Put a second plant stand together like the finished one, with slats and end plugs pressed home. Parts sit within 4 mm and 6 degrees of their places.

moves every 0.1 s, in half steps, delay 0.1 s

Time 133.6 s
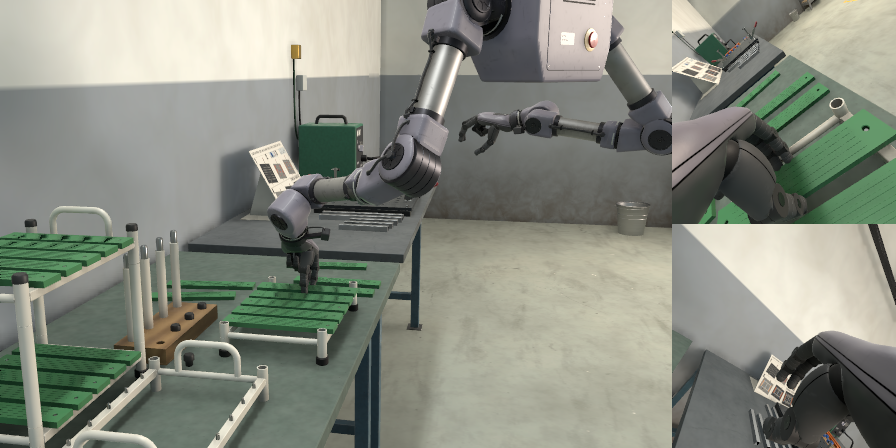C513 R598553755451578539433437540043t515518624i523576625m505576625r489540566l473538559e699538674 L483624640500600501479501402036t516485625i522434625m505434625r488457555l472460551e534545570

hold
Lt502478496i499509497m500508497
Lt500501500i500501500m500501500
Li500499500m500499500
hold
Lt500499500i500499500m500499500
Lt500500499i500499500m500499500
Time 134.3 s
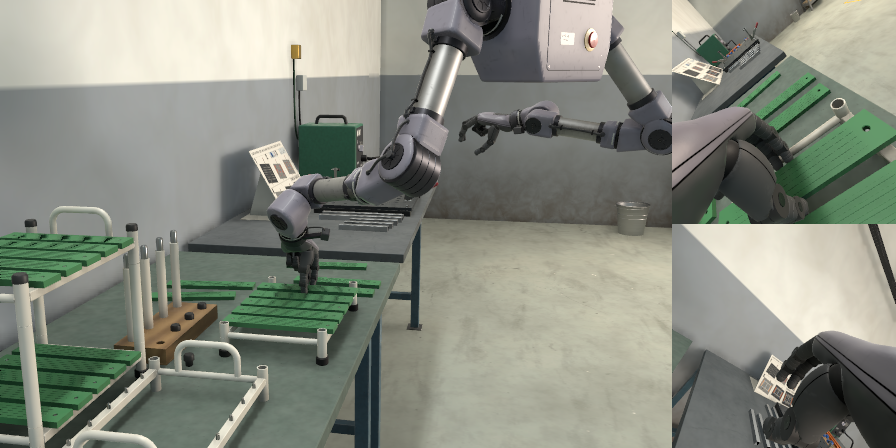C513 R598553755451578539433437540043t515518624i523576625m505576625r489540566l473538559e699538674 L483623640500600501479501402040t516487625i522433626m505432625r488457555l472460551e534545570

Lt500503500i500495500m500495500r500500501
Lt499502500i501492500m500492500r500502505l500501504
Lt499499500r500503506
Lt498498500r500502507l500501504
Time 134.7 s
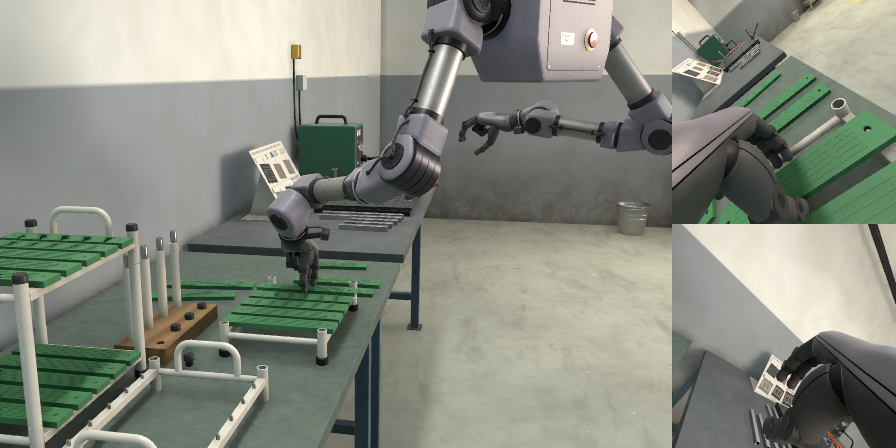C513 R598553755451578539433437540043t515518624i523576625m505576625r489540566l473538559e699538674 L483623640500600501479501402047t516488625i523426626m505426625r488459559l472461553e534545570

L501494498t498496500r500500505l500501504
L500480500r500500504l500501504
L498476499t500497500i500501500l500501504
L499482497t501488499i500506499m500505499l500500501
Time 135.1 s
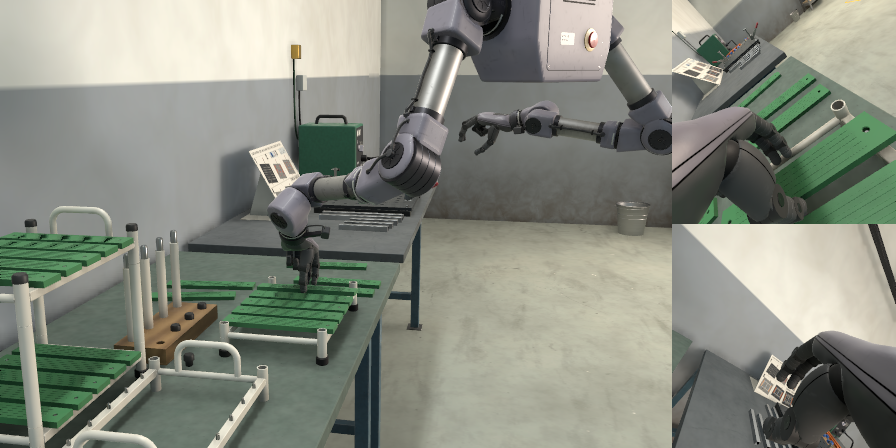C513 R598553755451578539433437540043t515518624i523576625m505576625r489540566l473538559e699538674 L483621640499600501479501402046t514486625i523424626m505424625r489460565l473462558e534544568

L501492496t502478496i499512498m500511497r500500497l500500498
L501494496t500499500i500501500m500501500r500500501l500500501
L499494496t500504501i500500501m500500501r500500501l500500501
L499492496t499504502i500500501m500501502
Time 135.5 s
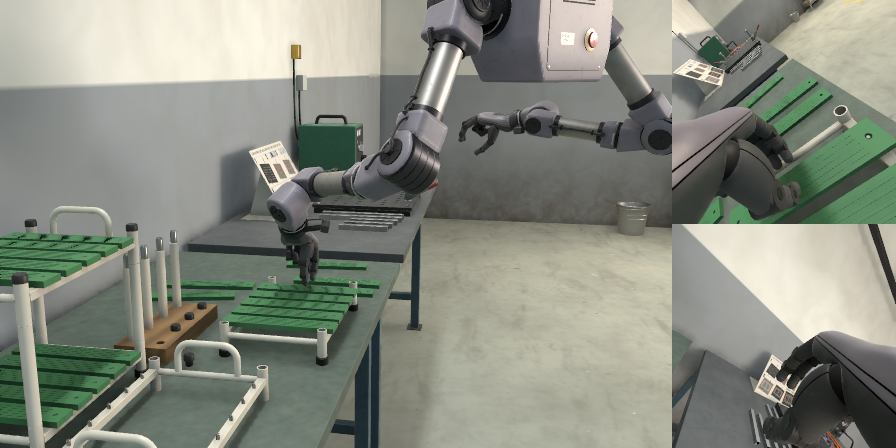C513 R598553755451578539433437540043t515518624i523576625m505576625r489540566l473538559e699538674 L483619639499600501479501402029t515474623i522431625m505430624r489460565l473462559e533542566

L499494496498500499500t500497500i500504500
Lt500495500i500505500m500505500
L501504498t500494500i500505500m500506500
L500506500i500505500m500505500
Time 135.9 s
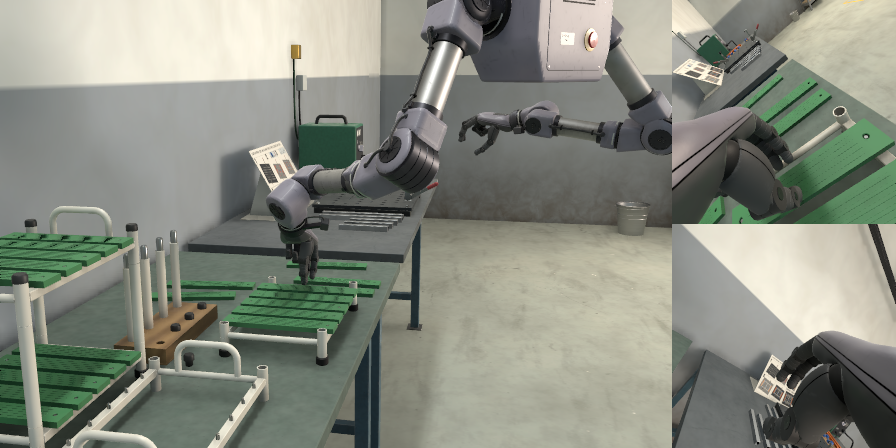C513 R598553755451578539433437540043t515518624i523576625m505576625r489540566l473538559e699538674 L483618638500600500479500402025t515474624i522434625m505434625r489460566l473462559e533542565

L500508500t500496500i499505500m500505500
L500506500t500496500i500505500m500505500
L500506500t500495500i499505500m500506500
L500506500t500495500i500504500
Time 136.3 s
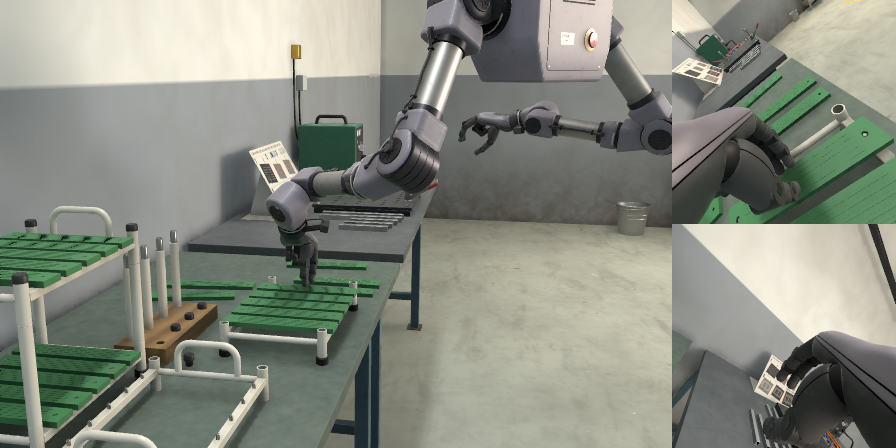C513 R598553755451578539433437540043t515518624i523576625m505576625r489540566l473538559e699538674 L483619638500600500479500402013t515468624i522441626m505440626r489460566l473462559e533543566

L500510500t500495500i499506500m500506500
L501516498t500495500i499506500m500506500
L503518499t500495500i500505500m500505500
L503520499t500495500
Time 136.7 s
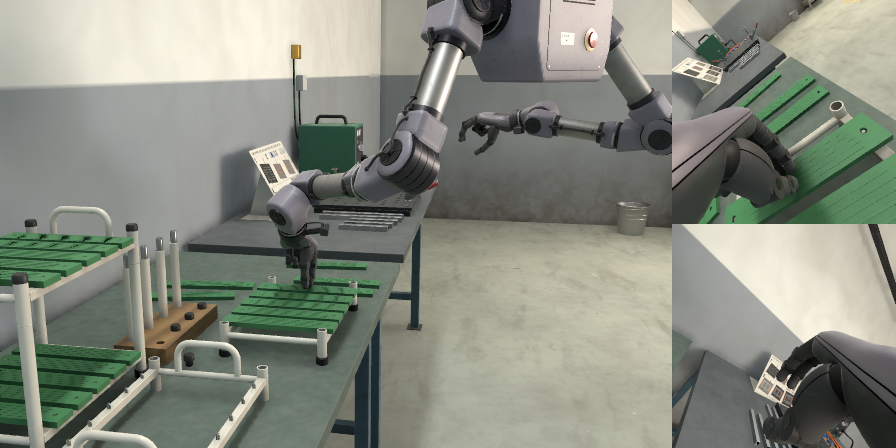C513 R597553755451578539433437540043t515518624i523576625m505576625r489540566l473538559e699538674 L483621638500600500479500402001t515463625i521447626m505448626r489460566l473462559e534543568

L503524497t500494498i500504498m500503498
L505524497t502478491i499512495m500510494r500500498l500500498
L506516500t503466482i498519491m500516490r500500497
L506502502t505460477i498521489m500516490r500500497l500500497
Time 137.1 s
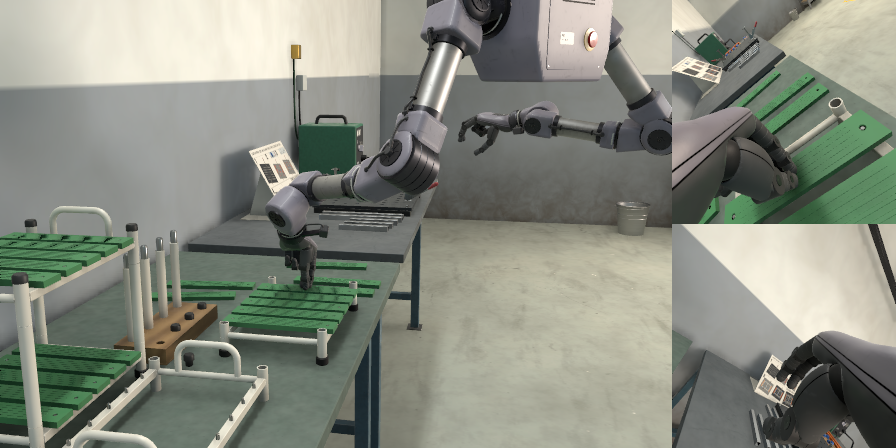C513 R597553755451578539433437540043t515518624i523576625m505576625r489540566l473538559e699538674 L483622638500600500479499402000t516459624i521450625m505454622r489460565l473462558e534544568

L504488501r500500497
L501476503t506464478r500500497l500500498
L497474501r500500497l500500498
Lr500499497l500500498
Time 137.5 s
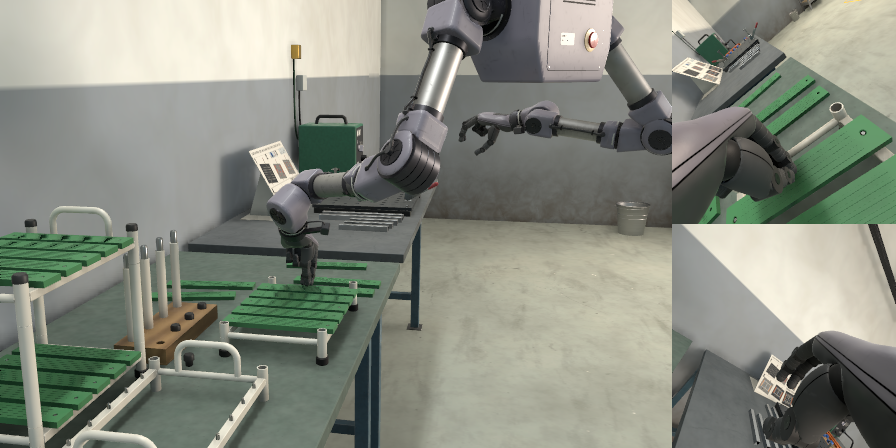C513 R598553755451578539433437540043t515518624i523576625m505576625r489540566l473538559e699538674 L483619638500600500479500402000t515454623i521448626m505457621r489460561l473462556e533542566

Lr500499497l500499498
Lt504473485i498519491m500508495l500499498
Lm500507495r500499499l500499498
Lt503477488i499516493m500506497r500499498l500499498
Lt502483491i499513494m500503498r500499498l500499498
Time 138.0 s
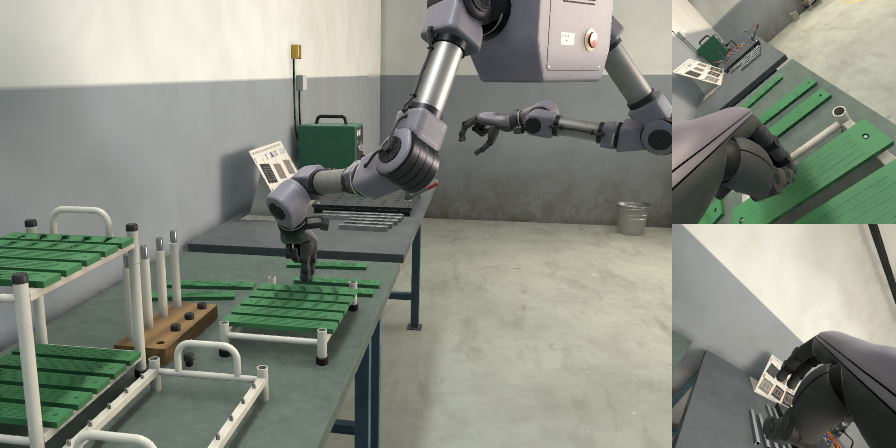C513 R598553755451578539433437540043t515518624i523576625m505576625r489540566l473538559e699538674 L483618638500600500479500402000t515454623i521448626m505457621r488458557l472461552e533542565

Lt501490494i499509496m500500501r500499498l500499498
Lt500493496i499507497m500499501r500499498l500499498
L497486495500502500500t500496497i500504499m500496502r500500499l500500499
L494464487500504500500t499506500i501494501m500487503r500502504l500502504
